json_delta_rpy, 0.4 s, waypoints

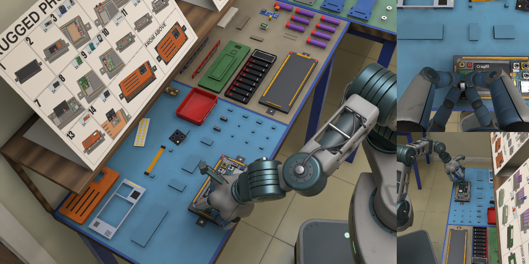R 524 52 55, 45 -21 -87, -85 -39 -35, 20, tips 0 -19 158, 18 0 157, 0 19 157, -19 0 157. Base. Camera 434 551 1061, 12 -58 -81, -99 -10 -8

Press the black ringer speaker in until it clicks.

{"arm": {"position": {"x": 1.2, "y": -0.6, "z": 10.2}, "grip": 0.26, "thumb": {"thumb_x": 0.0, "thumb_y": -11.5, "thumb_z": -0.5}, "index": {"index_x": 11.9, "index_y": 0.0, "index_z": -0.5}, "middle": {"middle_x": 0.0, "middle_y": 11.9, "middle_z": -0.1}, "ring": {"ring_x": -11.9, "ring_y": 0.0, "ring_z": -0.1}}}
